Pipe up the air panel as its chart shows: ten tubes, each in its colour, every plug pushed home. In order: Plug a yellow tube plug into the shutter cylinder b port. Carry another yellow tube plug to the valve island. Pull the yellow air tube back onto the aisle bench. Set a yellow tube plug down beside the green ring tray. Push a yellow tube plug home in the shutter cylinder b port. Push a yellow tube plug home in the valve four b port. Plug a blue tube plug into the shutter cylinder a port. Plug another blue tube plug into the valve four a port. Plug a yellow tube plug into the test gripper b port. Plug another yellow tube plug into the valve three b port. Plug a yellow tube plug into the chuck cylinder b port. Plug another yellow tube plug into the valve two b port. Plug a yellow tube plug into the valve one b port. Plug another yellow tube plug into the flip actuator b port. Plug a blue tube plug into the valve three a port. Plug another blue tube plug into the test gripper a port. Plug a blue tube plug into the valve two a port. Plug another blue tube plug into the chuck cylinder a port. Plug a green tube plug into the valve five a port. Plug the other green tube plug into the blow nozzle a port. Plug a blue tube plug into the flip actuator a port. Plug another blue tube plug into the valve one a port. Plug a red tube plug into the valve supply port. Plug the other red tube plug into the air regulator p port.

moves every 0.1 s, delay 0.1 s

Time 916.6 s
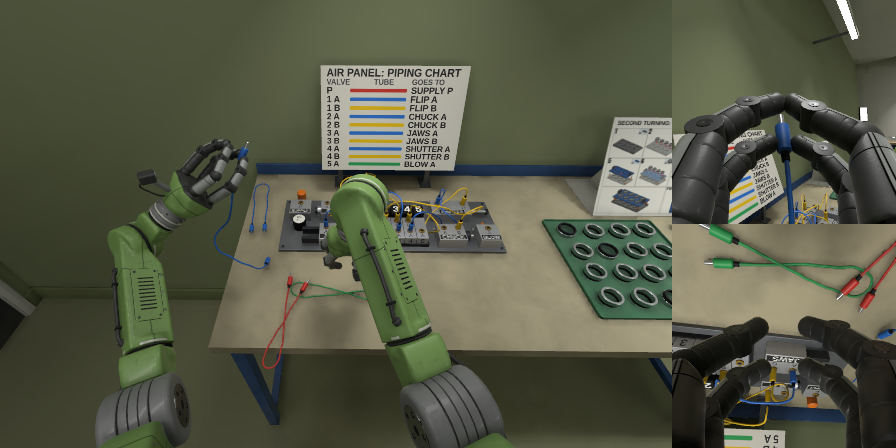C546 R507651366497595532401503483021t519481647i518518647m482519646r482481647e537619279 L454585375575445538549506413000t518506646i518494646m482488646r482513646e437632282 E500546

L508470497505506492500
L508473498504505493500
L508476498503505494500
L507478498503504494500
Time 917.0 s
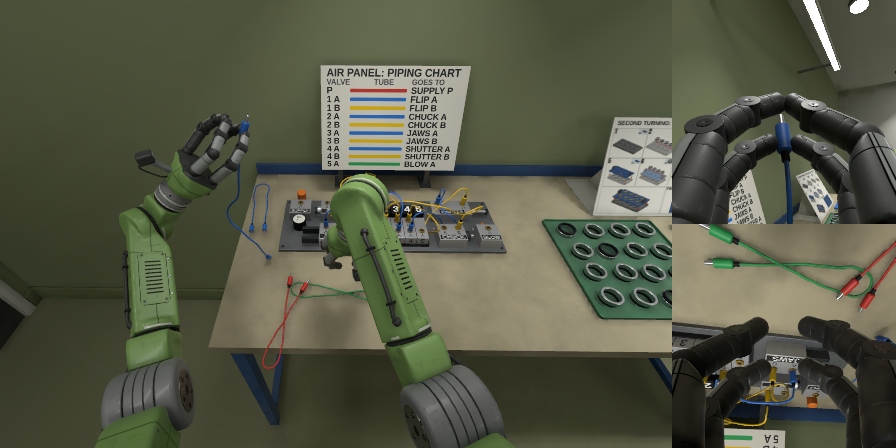C546 R507651366497595532401503483021t519481647i518518647m482519646r482481647e537619279 L457573374571435528541507409000t518506646i518494646m482488646r482513646e438629286 E500546

L506481498502503495500
L504484498502502496500
L504486497502502496500
L503490498501502497500
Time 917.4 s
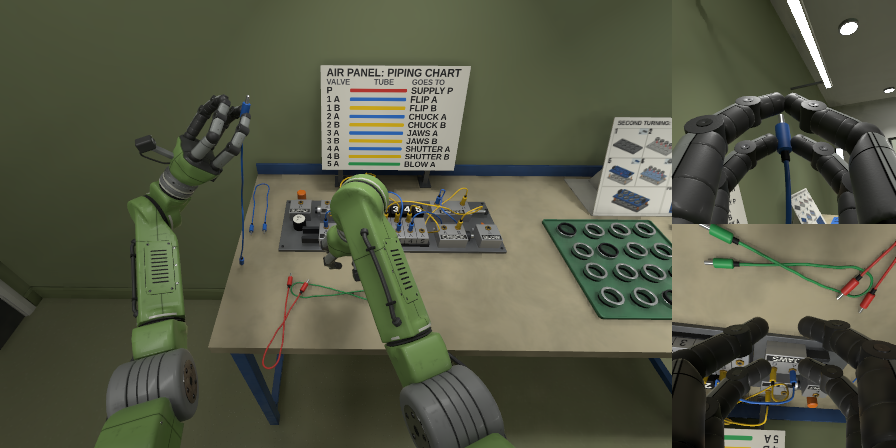C546 R507651366497595532401503483021t519481647i518518647m482519646r482481647e537619278 L458565373567429522537507408000t518506646i518494646m482488646r482513646e439627289 E500546

L503493498
L502494499501501499500
L502495499
L501496499
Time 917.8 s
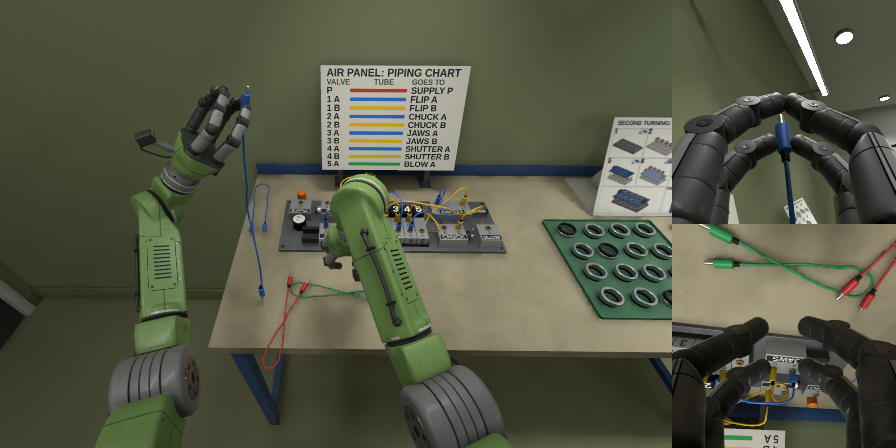C546 R507651366497595532401503483021t519481647i518518647m482519646r482481647e537619279 L459562373565427520536507407000t518506646i518494646m482488646r482513646e439627290 E500546

L501497498500500499500
L501497498
hold
L502498499
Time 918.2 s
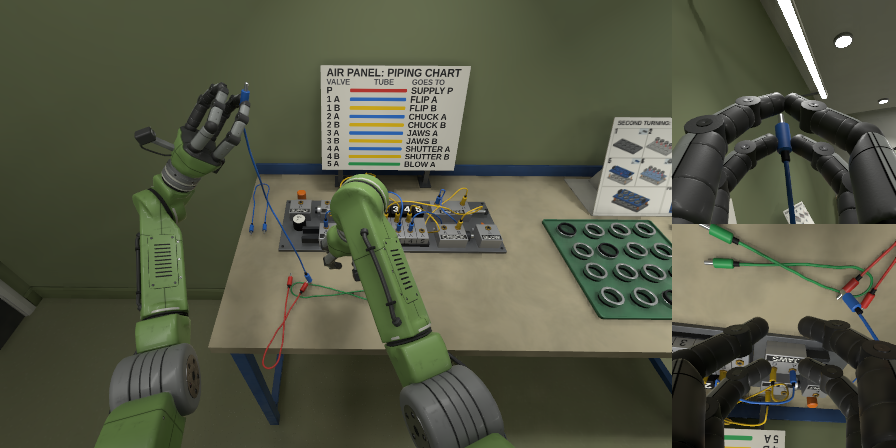C546 R507651366497595532401503483021t519481647i518518647m482519646r482481647e537619278 L459561373565426519535507407000t518506646i518494646m482488646r482513646e440626290 E500546

hold
hold
hold
hold
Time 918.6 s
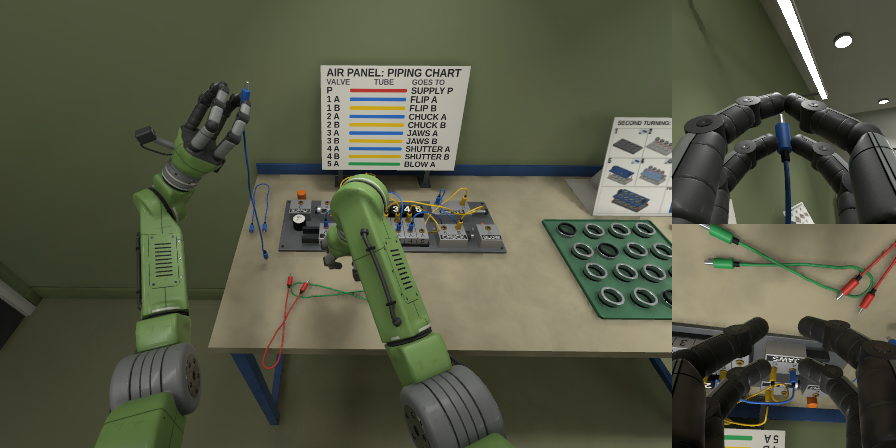C546 R507651366497595532401503483021t519481647i518518647m482519646r482481647e537619278 L459561373565426519535507407000t518506646i518494646m482488646r482513646e440626290 E500546

hold
hold
hold
hold
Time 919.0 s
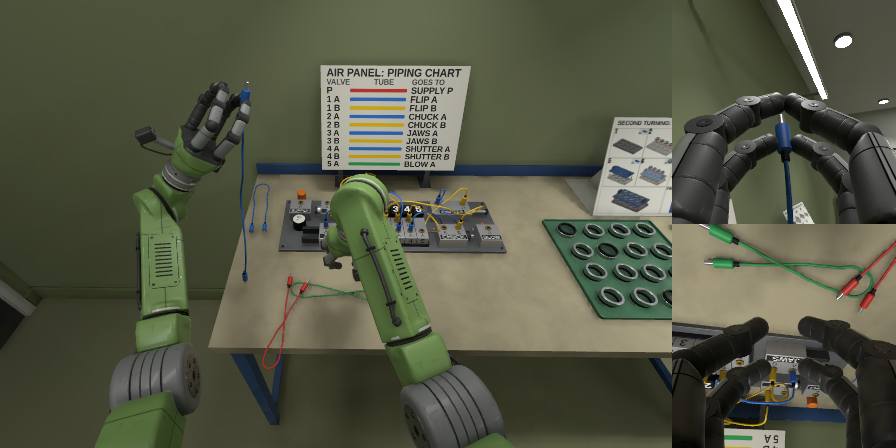C546 R507651366497595532401503483021t519481647i518518647m482519646r482481647e537619279 L459561373565426519535507407000t518506646i518494646m482488646r482513646e440626290 E500546

hold
hold
hold
hold
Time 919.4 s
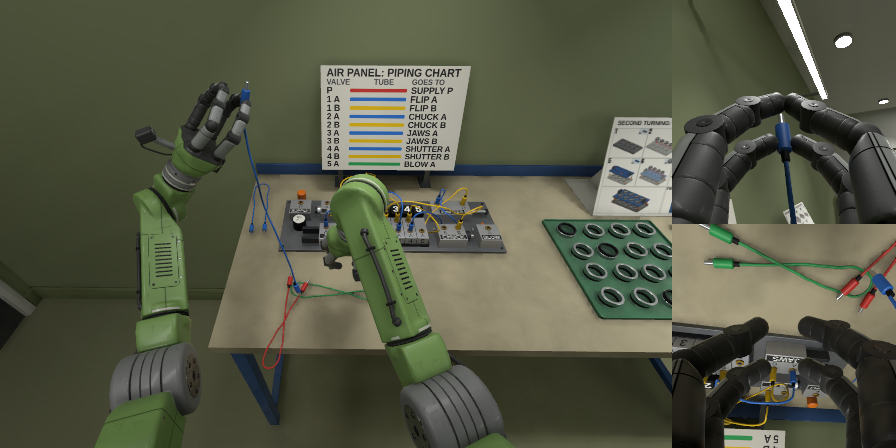C546 R507651366497595532401503483021t519481647i518518647m482519646r482481647e537619278 L459561373565426519535507407000t518506646i518494646m482488646r482513646e440626290 E500546

hold
hold
hold
hold
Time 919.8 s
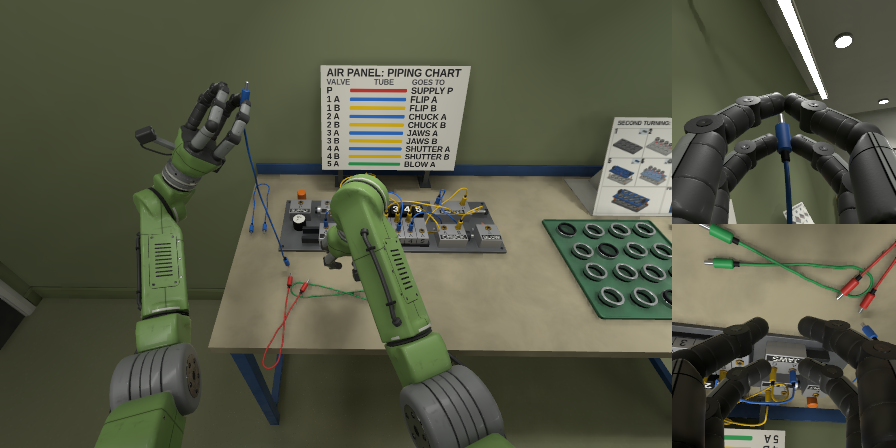C546 R507651366497595532401503483021t519481647i518518647m482519646r482481647e537619279 L459561373565426519535507407000t518506646i518494646m482488646r482513646e440626290 E500546

hold
hold
hold
hold
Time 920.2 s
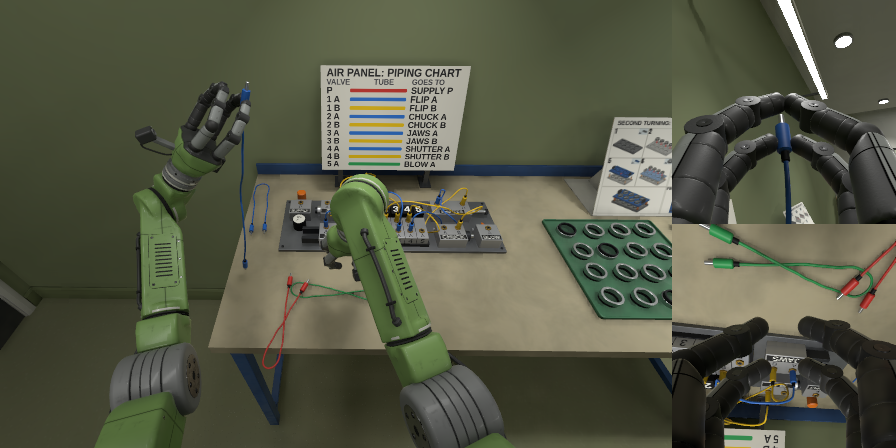C546 R507651366497595532401503483021t519481647i518518647m482519646r482481647e537619278 L459561373565426519535507407000t518506646i518494646m482488646r482513646e440626290 E500546

hold
hold
hold
hold
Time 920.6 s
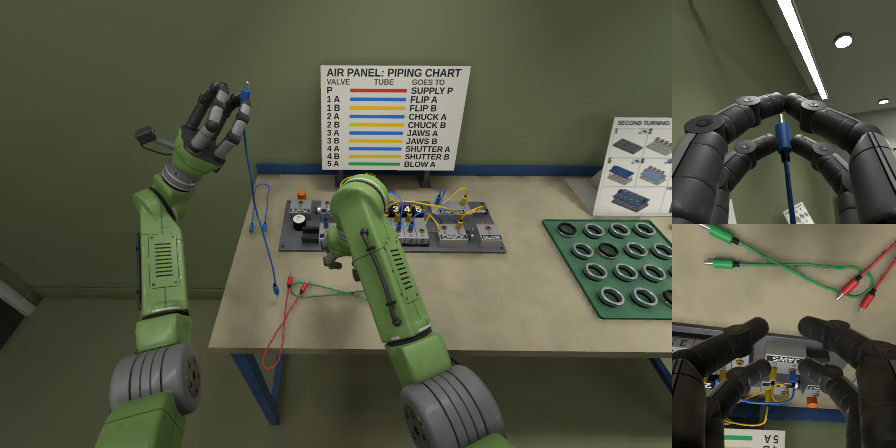C546 R507651366497595532401503483021t519481647i518518647m482519646r482481647e537619279 L459561373565426519535507407000t518506646i518494646m482488646r482513646e440626290 E500546

hold
hold
hold
hold
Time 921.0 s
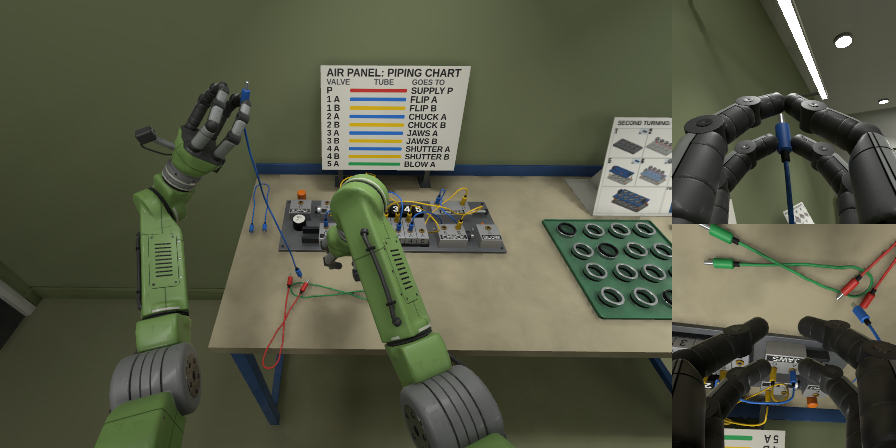C546 R507651366497595532401503483021t519481647i518518647m482519646r482481647e537619279 L459561373565426519535507407000t518506646i518494646m482488646r482513646e440626290 E500546

hold
hold
hold
hold
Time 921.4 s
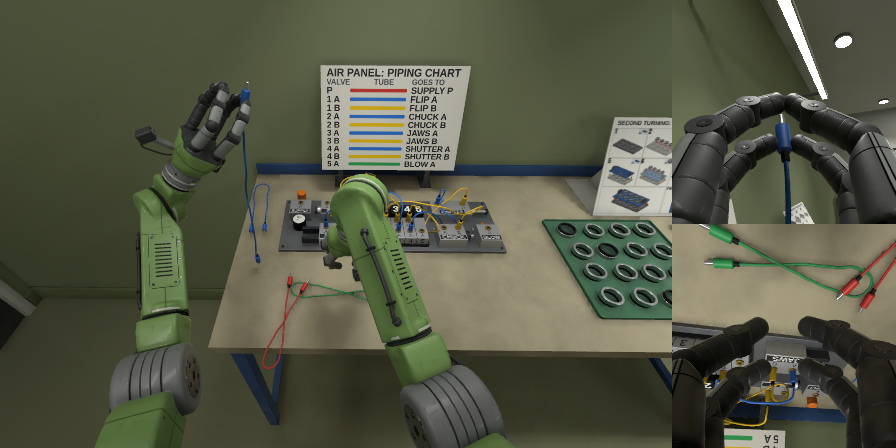C546 R507651366497595532401503483021t519481647i518518647m482519646r482481647e537619279 L459561373565426519535507407000t518506646i518494646m482488646r482513646e440626290 E500546

hold
hold
hold
hold
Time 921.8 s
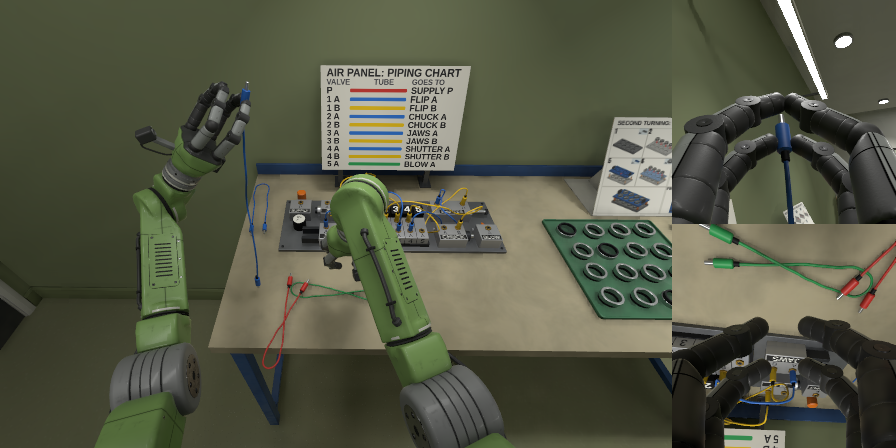C546 R507651366497595532401503483021t519481647i518518647m482519646r482481647e537619279 L459561373565426519535507407000t518506646i518494646m482488646r482513646e440626290 E500546

hold
hold
hold
hold
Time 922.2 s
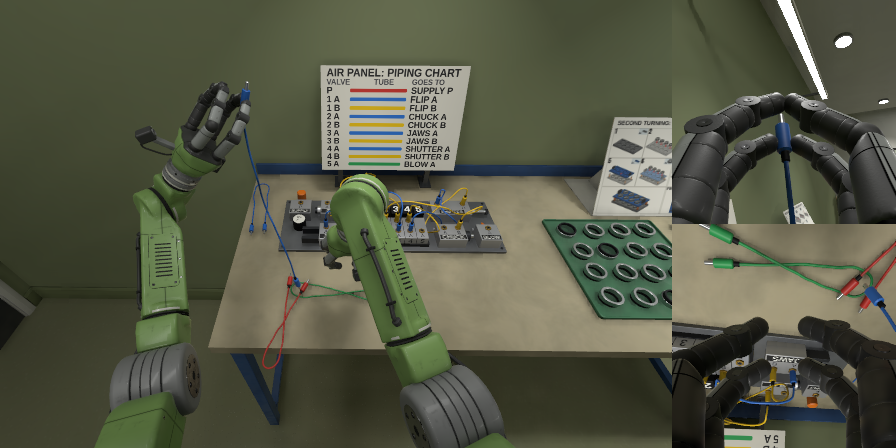C546 R507651366497595532401503483021t519481647i518518647m482519646r482481647e537619279 L459561373565426519535507407000t518506646i518494646m482488646r482513646e440626290 E500546

hold
hold
hold
hold
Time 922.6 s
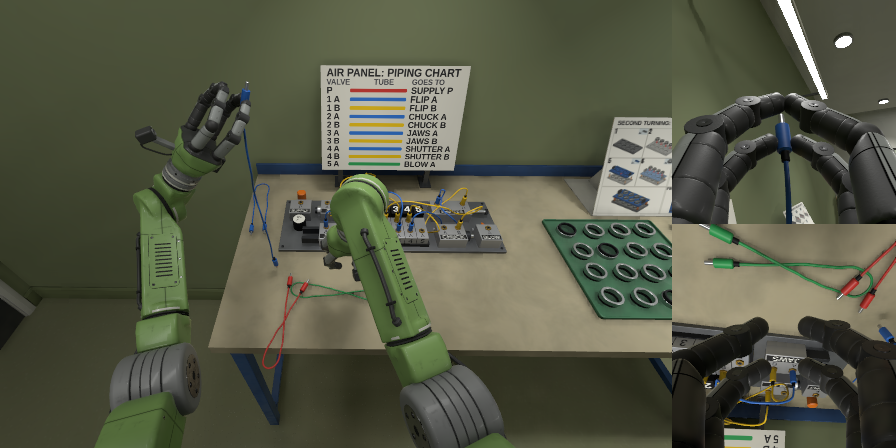C546 R507651366497595532401503483021t519481647i518518647m482519646r482481647e537619279 L459561373565426519535507407000t518506646i518494646m482488646r482513646e440626290 E500546

hold
hold
hold
hold
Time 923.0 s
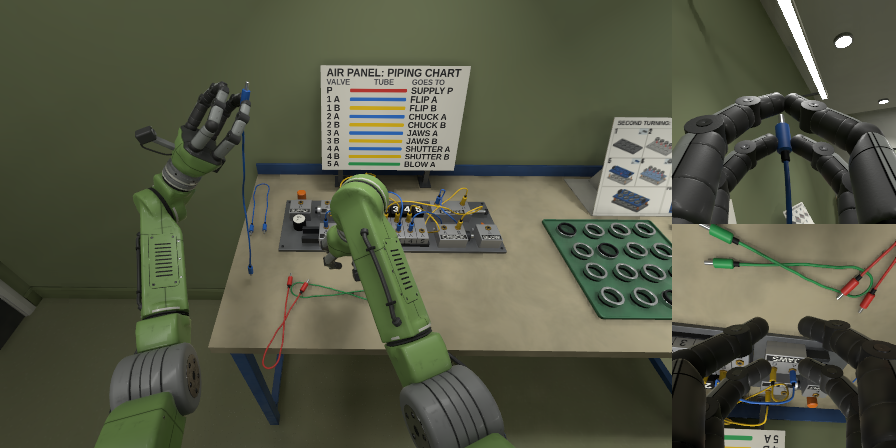C546 R507651366497595532401503483021t519481647i518518647m482519646r482481647e537619279 L459561373565426519535507407000t518506646i518494646m482488646r482513646e440626290 E500546

hold
hold
hold
hold
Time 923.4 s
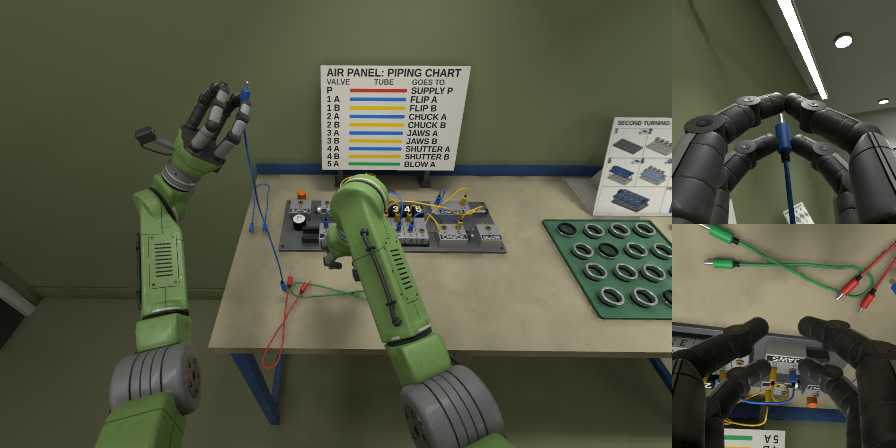C546 R507651366497595532401503483021t519481647i518518647m482519646r482481647e537619279 L459561373565426519535507407000t518506646i518494646m482488646r482513646e440626290 E500546

hold
hold
hold
hold
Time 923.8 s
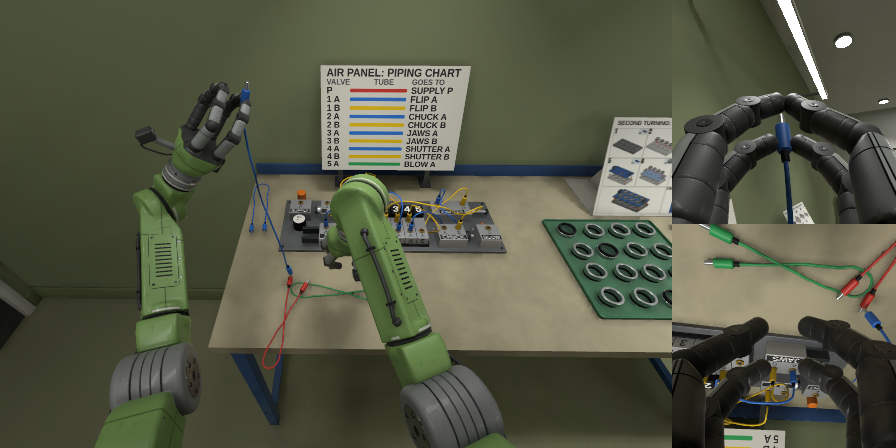C546 R507651366497595532401503483021t519481647i518518647m482519646r482481647e537619279 L459561373565426519535507407000t518506646i518494646m482488646r482513646e440626290 E500546

hold
hold
hold
hold
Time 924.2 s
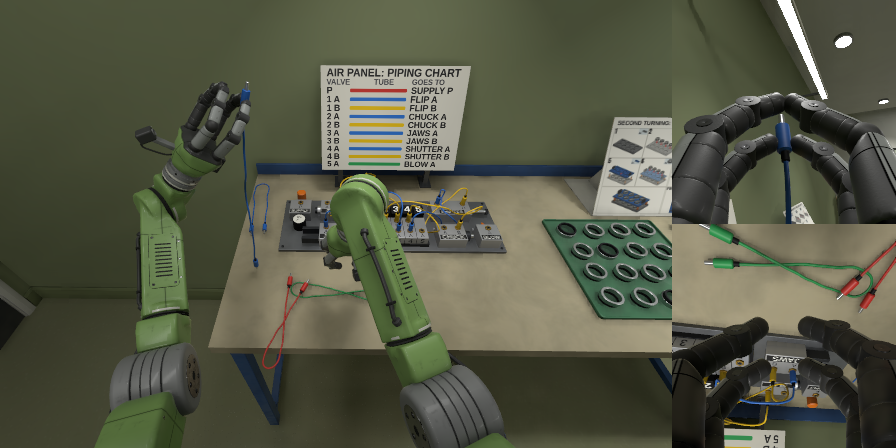C546 R507651366497595532401503483021t519481647i518518647m482519646r482481647e537619279 L459561373565426519535507407000t518506646i518494646m482488646r482513646e440626290 E500546

hold
hold
hold
hold
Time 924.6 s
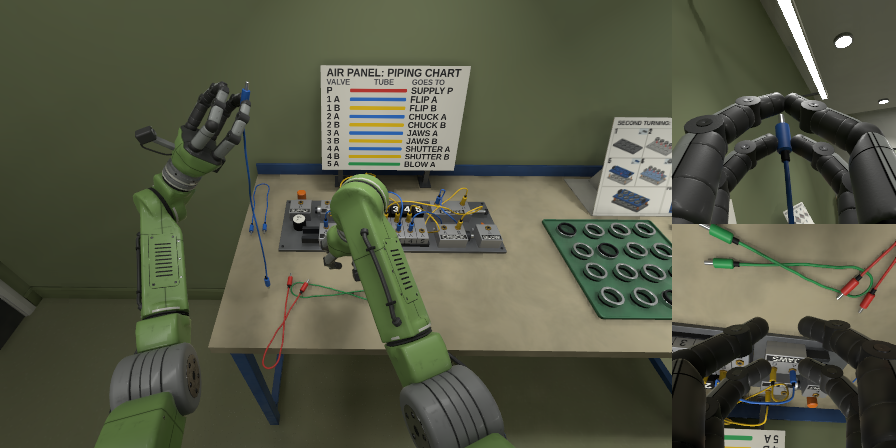C546 R507651366497595532401503483021t519481647i518518647m482519646r482481647e537619279 L459561373565426519535507407000t518506646i518494646m482488646r482513646e440626290 E500546

hold
hold
hold
hold
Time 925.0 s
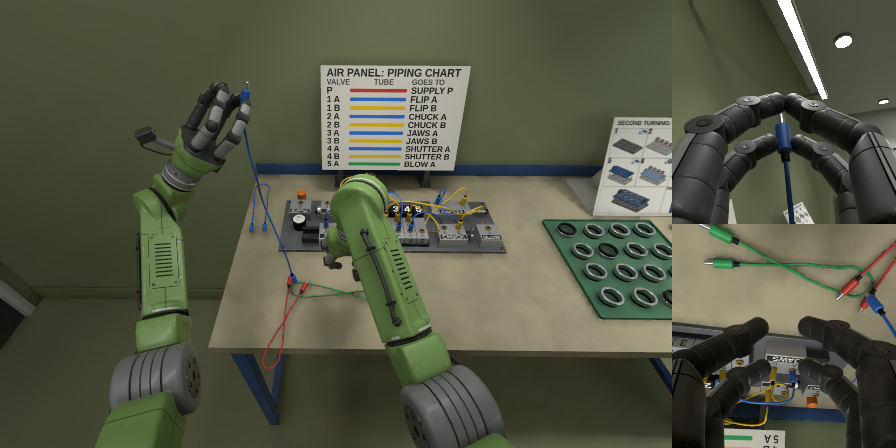C546 R507651366497595532401503483021t519481647i518518647m482519646r482481647e537619279 L459561373565426519535507407000t518506646i518494646m482488646r482513646e440626290 E500546

hold
hold
hold
hold
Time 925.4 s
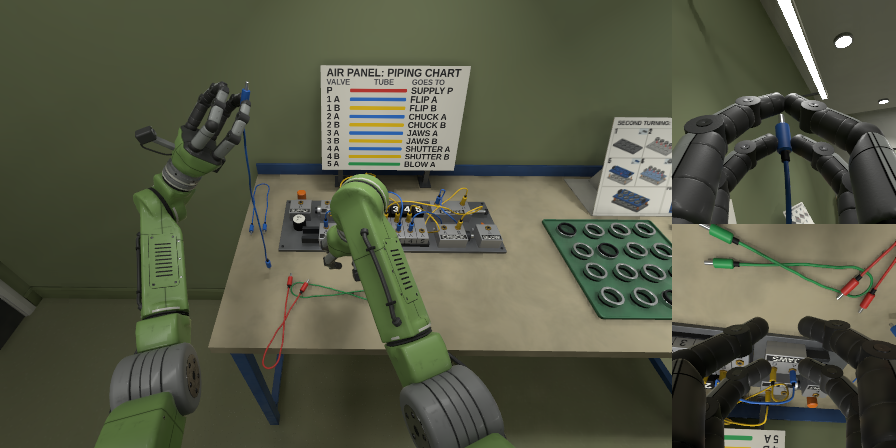C546 R507651366497595532401503483021t519481647i518518647m482519646r482481647e537619279 L459561373565426519535507407000t518506646i518494646m482488646r482513646e440626290 E500546

hold
hold
hold
hold
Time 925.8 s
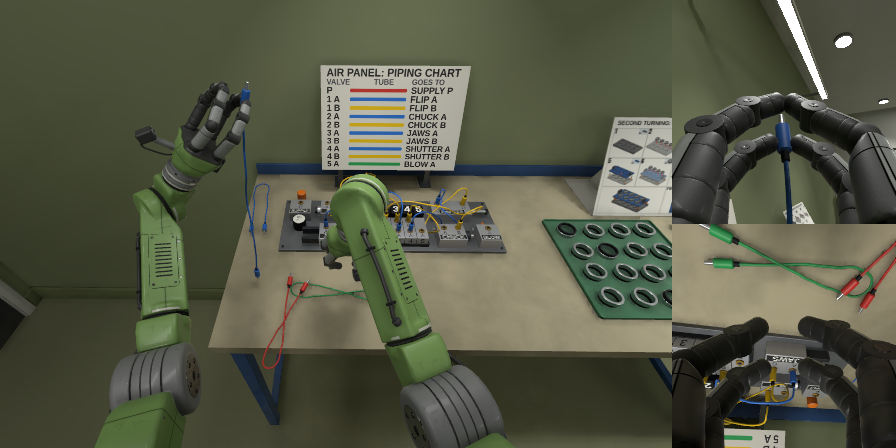C546 R507651366497595532401503483021t519481647i518518647m482519646r482481647e537619279 L459561373565426519535507407000t518506646i518494646m482488646r482513646e440626290 E500546

hold
hold
hold
hold
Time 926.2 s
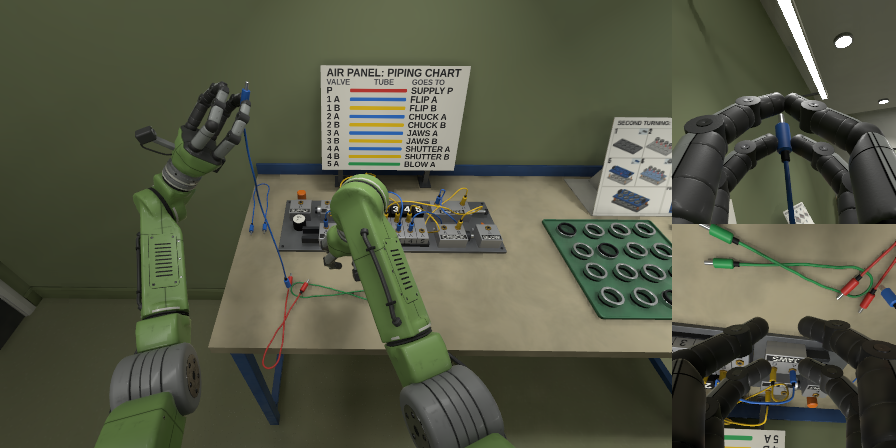C546 R507651366497595532401503483021t519481647i518518647m482519646r482481647e537619279 L459561373565426519535507407000t518506646i518494646m482488646r482513646e440626290 E500546

hold
hold
hold
hold
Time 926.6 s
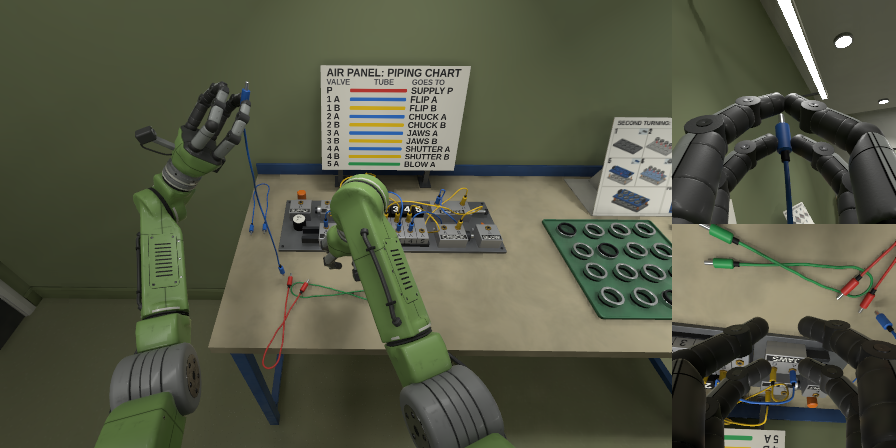C546 R507651366497595532401503483021t519481647i518518647m482519646r482481647e537619279 L459561373565426519535507407000t518506646i518494646m482488646r482513646e440626290 E500546

hold
hold
hold
hold
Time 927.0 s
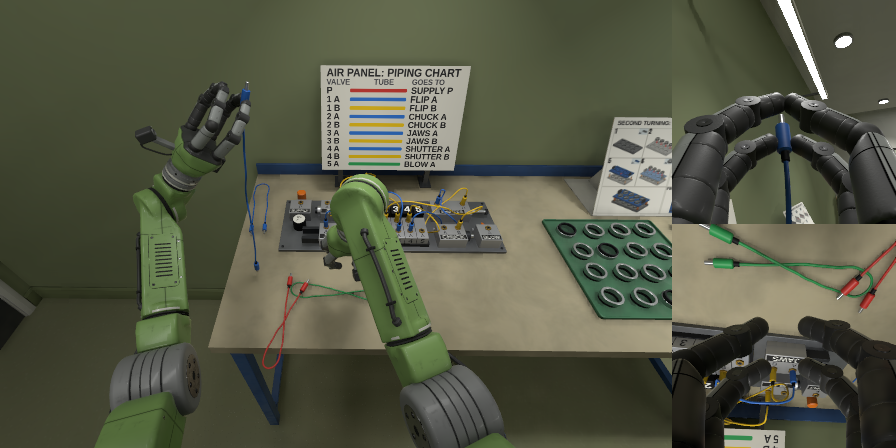C546 R507651366497595532401503483021t519481647i518518647m482519646r482481647e537619279 L459561373565426519535507407000t518506646i518494646m482488646r482513646e440626290 E500546

hold
hold
hold
hold
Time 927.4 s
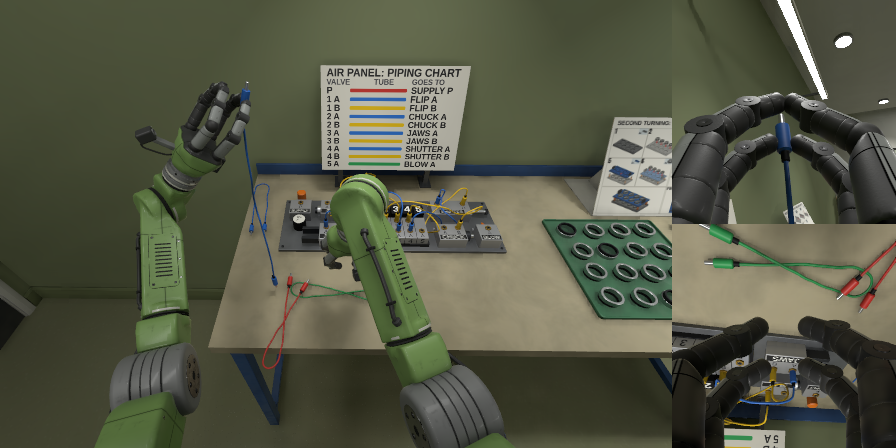C546 R507651366497595532401503483021t519481647i518518647m482519646r482481647e537619279 L459561373565426519535507407000t518506646i518494646m482488646r482513646e440626290 E500546

hold
hold
hold
hold
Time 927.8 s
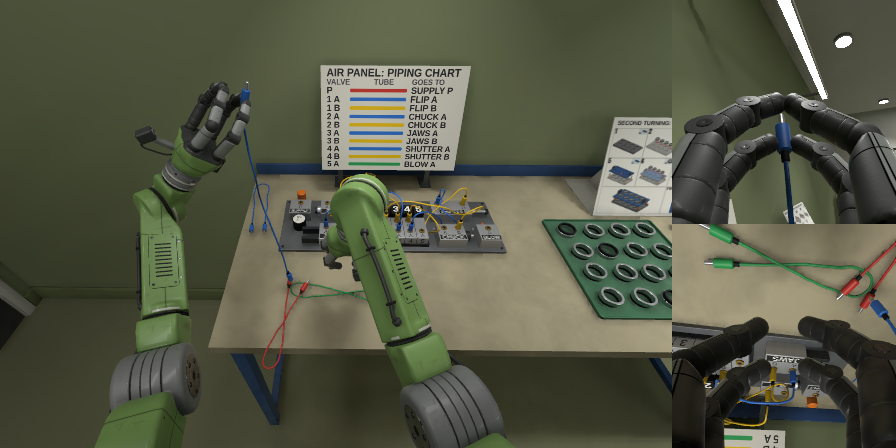C546 R507651366497595532401503483021t519481647i518518647m482519646r482481647e537619279 L459561373565426519535507407000t518506646i518494646m482488646r482513646e440626290 E500546

hold
hold
hold
hold
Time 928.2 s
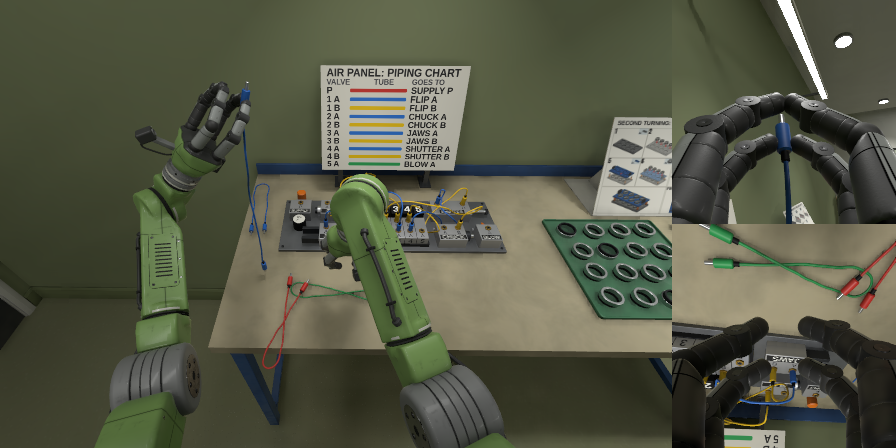C546 R507651366497595532401503483021t519481647i518518647m482519646r482481647e537619279 L459561373565426519535507407000t518506646i518494646m482488646r482513646e440626290 E500546

hold
hold
B500498500
B502490500
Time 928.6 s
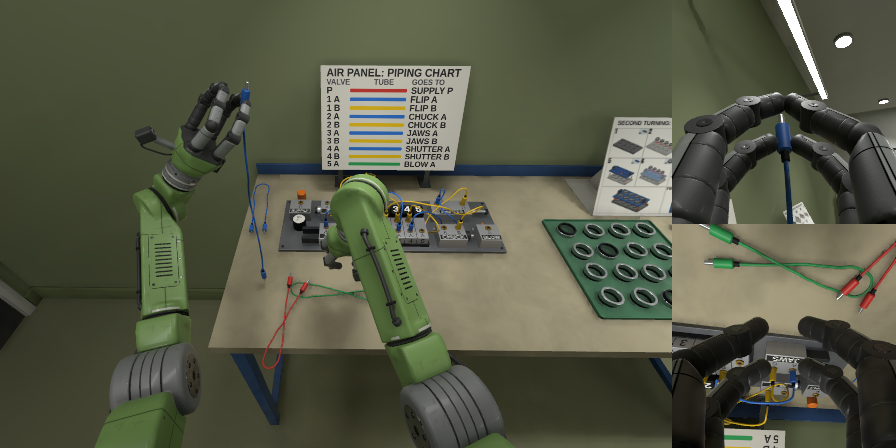C546 R507651366497595532401503483021t519481647i518518647m482519646r482481647e537619279 L459561373565426519535507407000t518506646i518494646m482488646r482513646e440626290 E500546

B504477500
B506464500
L510498500 B507453500
B508445500
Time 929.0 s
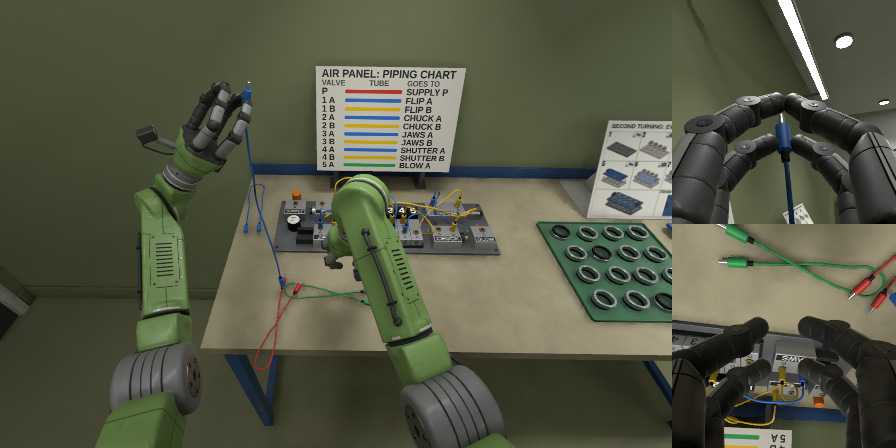C546 R509651367498595532401503483021t519481647i518518647m482519646r482481647e541619279 L460561374564426519535506407000t518506646i518494646m482488646r482513646e443626291 E500546

B509439500
B510437500
B510438500
B509442500
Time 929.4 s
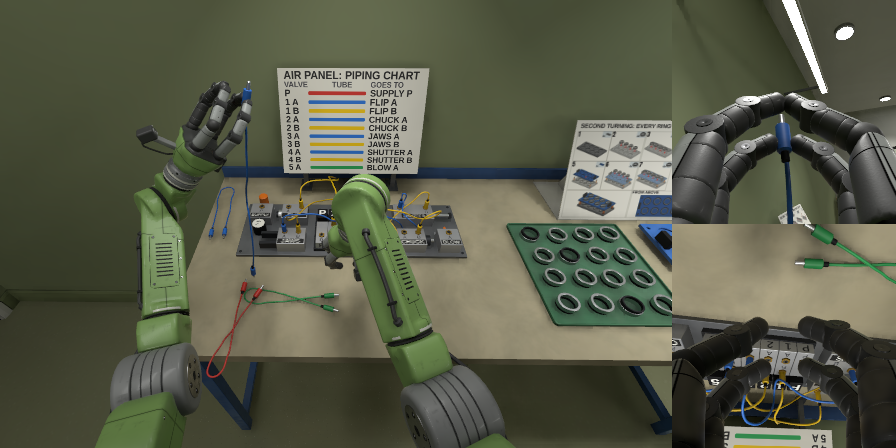C546 R507651366497595532401502483021t519481647i518518647m482519646r482481647e537619279 L459561373565426519535507407000t518506646i518494646m482488646r482513646e439626290 E500546

B508447500
B506456500
B505466500
B503479500
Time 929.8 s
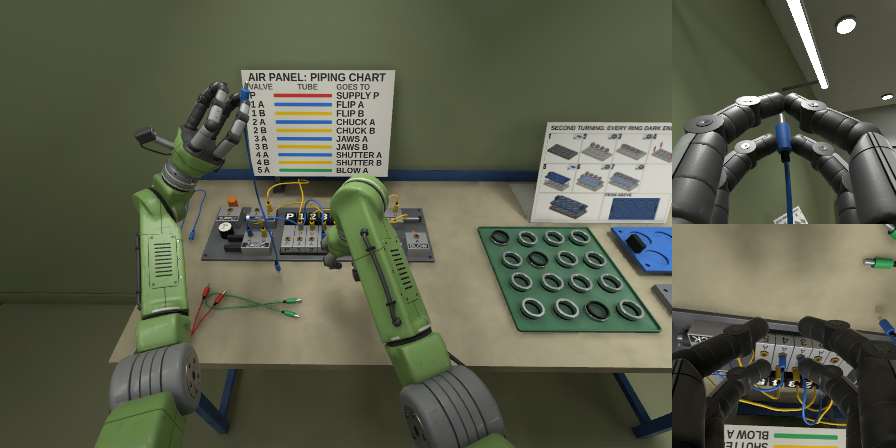C546 R506651366497595532401502483021t519481647i518518647m482519646r482481647e536619278 L459561373565426519535507407000t518506646i518494646m482488646r482513646e438626290 E500546

B502491500
hold
hold
hold
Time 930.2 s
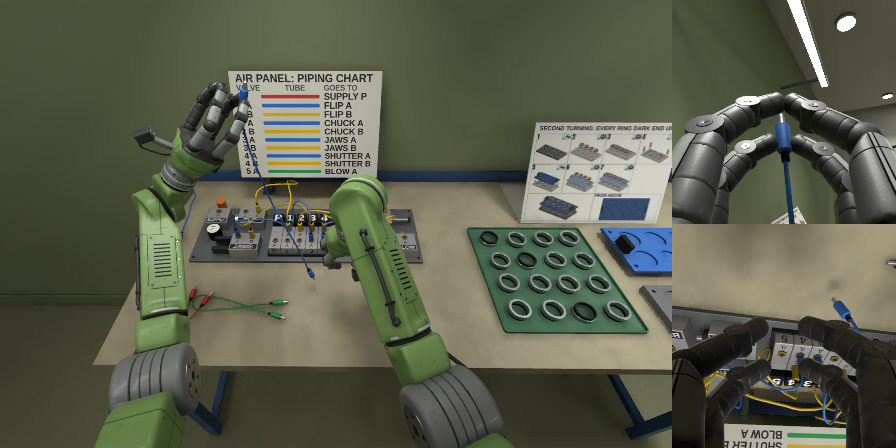C546 R506651366497595532401502483021t519481647i518518647m482519646r482481647e535619278 L458561373565426519536507407000t518506646i518494646m482488646r482513646e438626290 E500546

hold
hold
hold
hold
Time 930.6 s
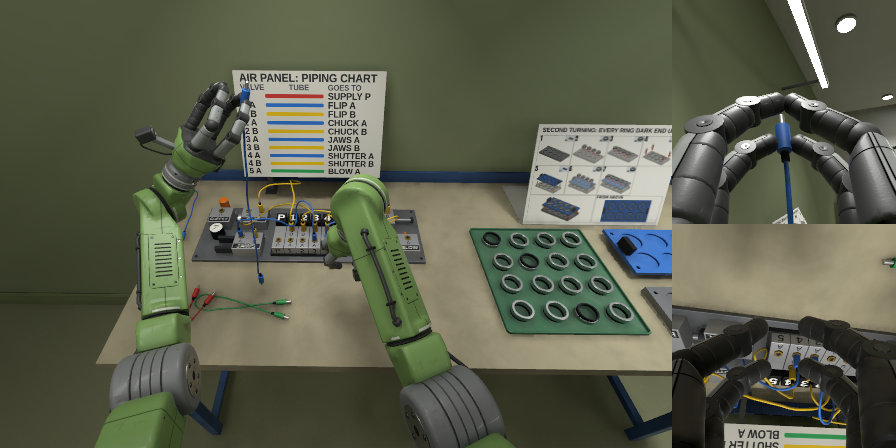C546 R507651366497595532401503483021t519481647i518518647m482519646r482481647e537619279 L459561373565426519535507407000t518506646i518494646m482488646r482513646e440626290 E500546

hold
hold
hold
hold
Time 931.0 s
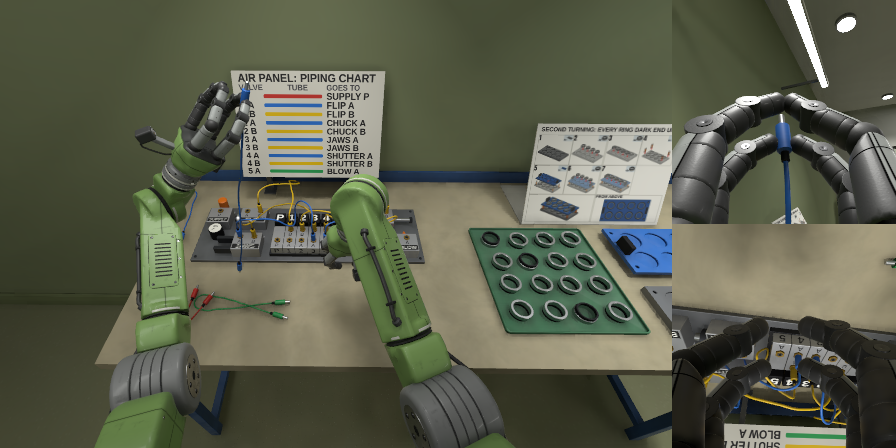C546 R507651366497595532401503483021t519481647i518518647m482519646r482481647e537619279 L459561373565426519535507407000t518506646i518494646m482488646r482513646e440626290 E500546

hold
hold
hold
hold
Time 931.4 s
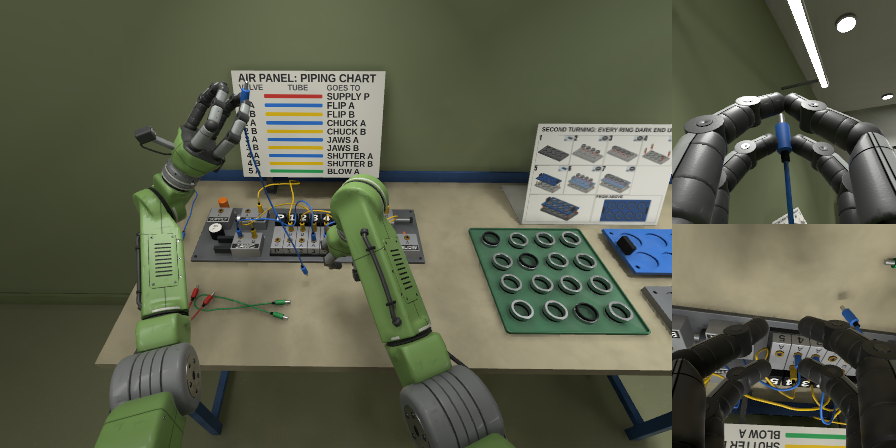C546 R507651366497595532401503483021t519481647i518518647m482519646r482481647e537619279 L459561373565426519535507407000t518506646i518494646m482488646r482513646e439626290 E500546

hold
hold
hold
hold
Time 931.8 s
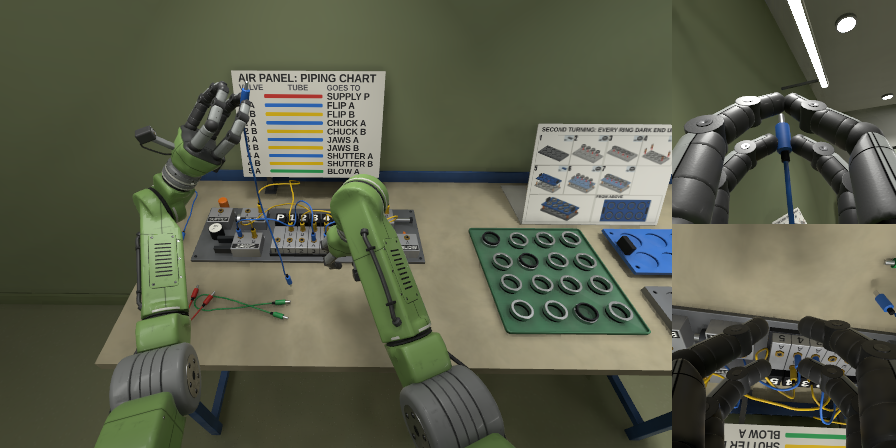C546 R507651366497595532401503483021t519481647i518518647m482519646r482481647e537619279 L459561373565426519535507407000t518506646i518494646m482488646r482513646e440626290 E500546

hold
hold
hold
hold
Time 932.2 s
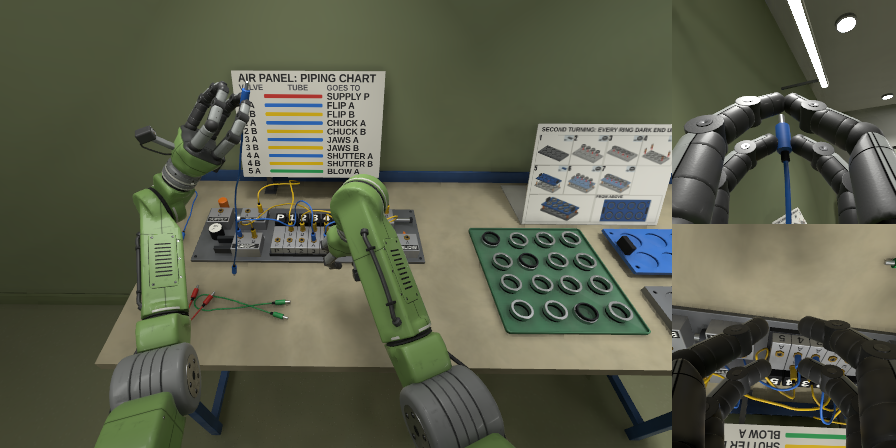C546 R507651366497595532401503483021t519481647i518518647m482519646r482481647e537619279 L459561373565426519535507407000t518506646i518494646m482488646r482513646e439626290 E500546

hold
hold
hold
hold
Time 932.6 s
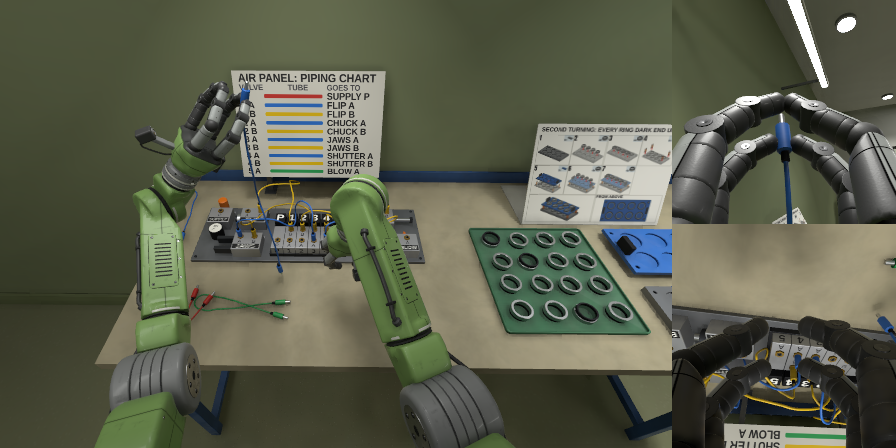C546 R507651366497595532401503483021t519481647i518518647m482519646r482481647e537619279 L459561373565426519535507407000t518506646i518494646m482488646r482513646e440626290 E500546

hold
hold
L501500498
L502501498
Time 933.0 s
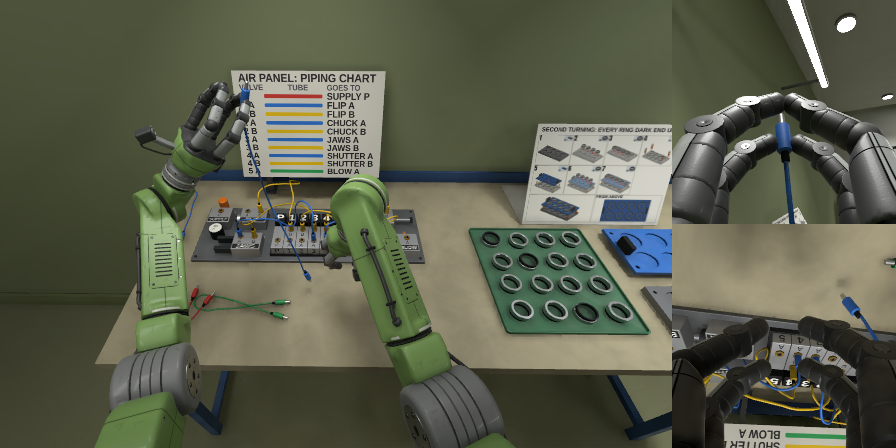C546 R507651366497595532401503483021t519481647i518518647m482519646r482481647e537619279 L459561373565426519535507407000t518506646i518494646m482488646r482513646e440626290 E500546

L502503498
L503504497500501501500
L503505497
L503504498500500501500
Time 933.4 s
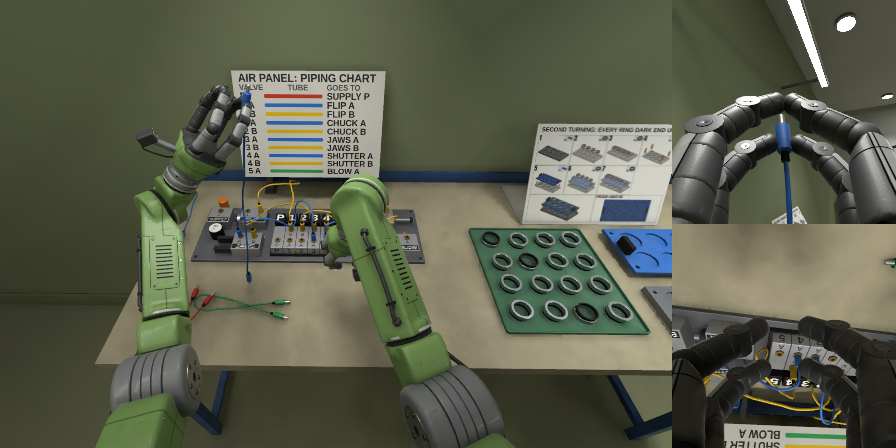C546 R507651366497595532401503483021t519481647i518518647m482519646r482481647e537619279 L459562373565426519535507407000t518506646i518494646m482488646r482513646e440627290 E500546

L502505498
L502505497500500501500
L502505497
L503504498499500501500
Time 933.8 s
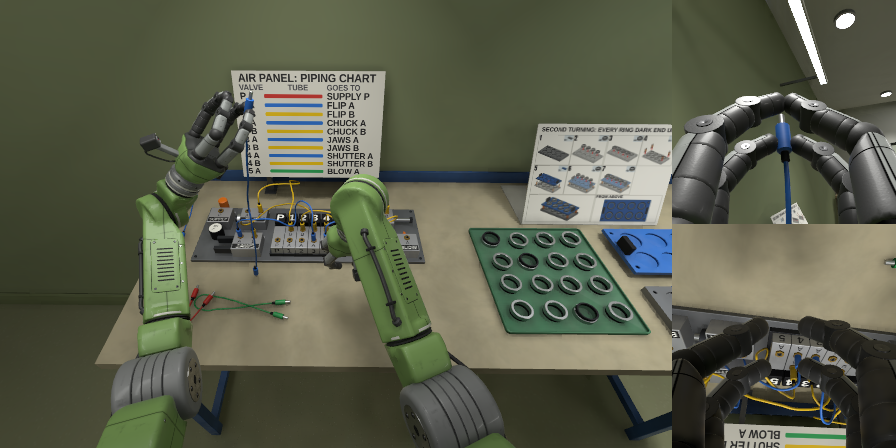C546 R507651366497595532401503483021t519481647i518518647m482519646r482481647e537619278 L460564373566427519535507407000t518506646i518494646m482488646r482513646e440628289 E500546

L503504498499500502500
L503504498
L503504497
L503505497500500501500
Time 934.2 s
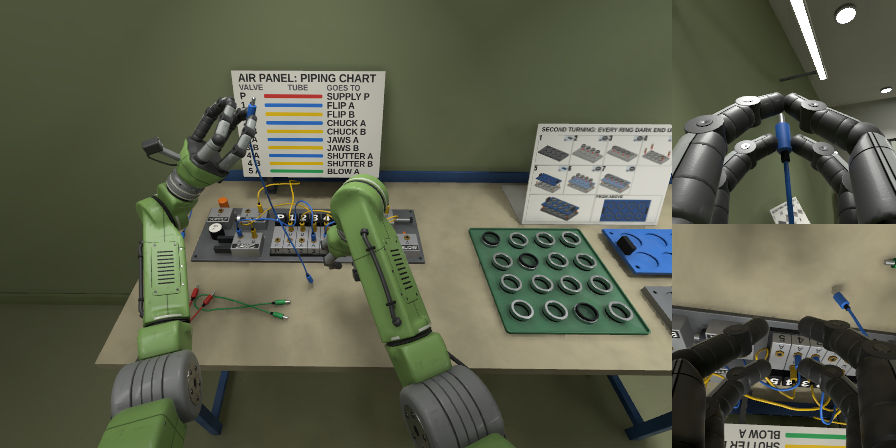C546 R507651366497595532401503483021t519481647i518518647m482519646r482481647e537619279 L461567372567429520535507406000t518506646i518494646m482488646r482513646e440628288 E500546

L502504498
L502504498
L502503498
L502502498500500501500
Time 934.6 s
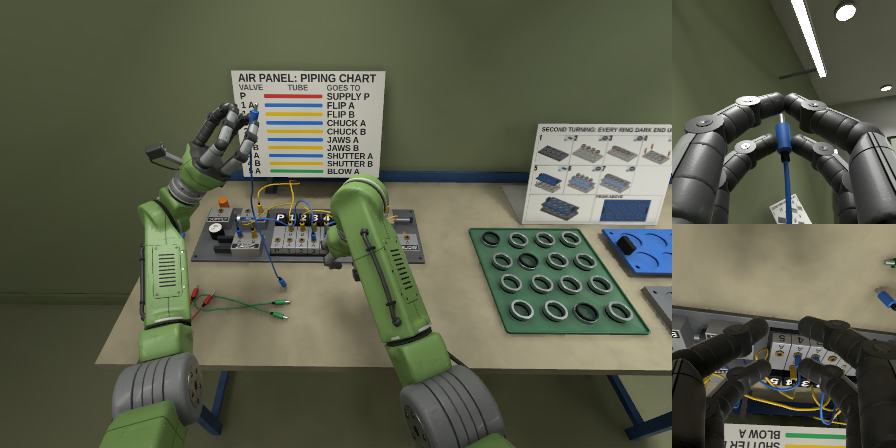C546 R507651366497595532401503483021t519481647i518518647m482519646r482481647e537619279 L461569372568429520535507406000t518506646i518494646m482488646r482513646e440629288 E500546

hold
hold
L501499498
hold
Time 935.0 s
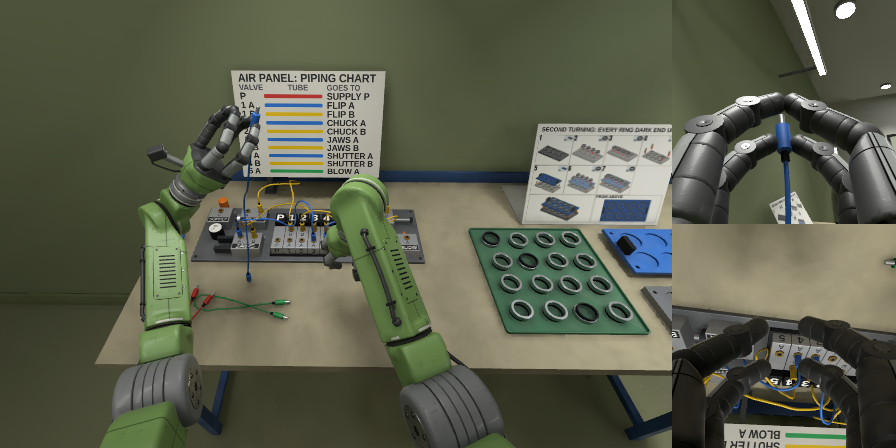C546 R507651366497595532401503483021t519481647i518518647m482519646r482481647e537619279 L462570372568430520535507406000t518506646i518494646m482488646r482513646e440629288 E500546

hold
hold
hold
L502499499
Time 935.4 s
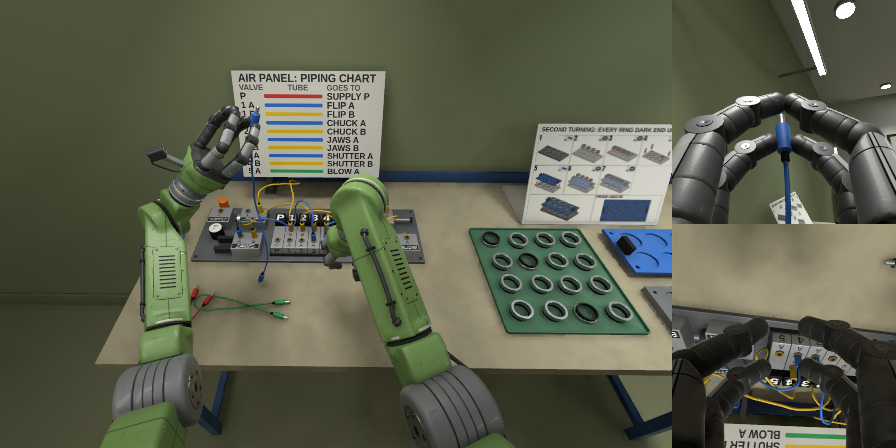C546 R507651366497595532401503483021t519481647i518518647m482519646r482481647e537619279 L462570372568430520535507406000t518506646i518494646m482488646r482513646e440629287 E500546

hold
hold
hold
hold
